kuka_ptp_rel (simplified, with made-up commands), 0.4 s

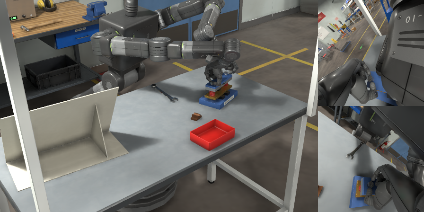R joints 105 0 -95 26 128 -115 -122, 566 -57 103, 0 0 -100, -91 41 0, 13, tips 18 28 106, 18 67 108, 6 44 74, -9 41 66, -21 39 59. L joints 124 14 -113 94 78 -86 113, 563 64 102, 0 0 -100, -81 -58 0, 13, tips 18 -27 107, 17 -67 108, 6 -44 74, -10 -40 66, -22 -39 59. Torso joints 180. Base. Camera 1408 -1533 909, -54 69 -47, 80 60 -4

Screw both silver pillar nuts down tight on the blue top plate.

R: PTP_REL {A1 -0.03, A2 0.26, A3 0.06, A4 0.18, A5 -0.11, A6 -0.03, A7 -0.08}
R: GRIP(13.1)
L: PTP_REL {A1 -0.01, A2 0.18, A3 -0.03, A4 0.13, A5 -0.08, A6 0.04, A7 -0.02}
L: GRIP(13.4)
